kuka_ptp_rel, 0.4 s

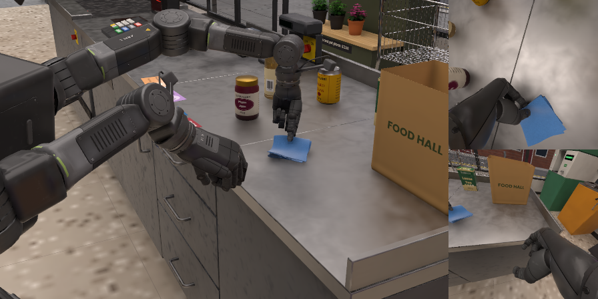R joints 107 24 -86 103 -110 61 -100, 510 79 118, -11 41 -91, 97 25 0, 27, tips 15 18 125, 15 76 125, 6 44 74, -10 40 66, -21 39 59. L joints -54 118 51 64 107 -82 95, 532 514 26, 8 -58 -81, 12 -80 59, 0, tips 14 -36 125, 17 -52 126, 7 -45 62, -10 -43 56, -22 -42 51. Torso joints 186. Camera 828 -712 568, -33 85 -42, 93 36 -2

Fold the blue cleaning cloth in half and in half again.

R: GRIP(27.2)
L: PTP_REL {A1 -1.27, A2 -0.73, A3 0.30, A4 -3.56, A5 3.69, A6 0.31, A7 -3.09}
L: GRIP(0.2)
